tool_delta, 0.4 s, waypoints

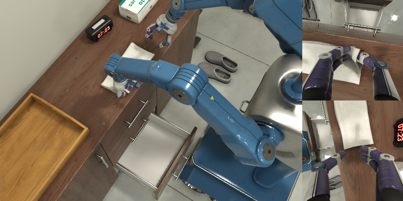R -6 1070 820, -47 88 -12, -73 -31 61, 36, tips 0 -27 145, 12 26 147, -12 26 146. L -134 1136 610, 6 99 12, -46 13 -88, 10, tips 0 14 145, 12 -12 147, -12 -13 146. Camera 1955, -2 90 44, 100 2 0

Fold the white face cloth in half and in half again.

R500500501500500500501t500500500i500501500m500501500 L500495503500500500490t500494501i500508500m500506501
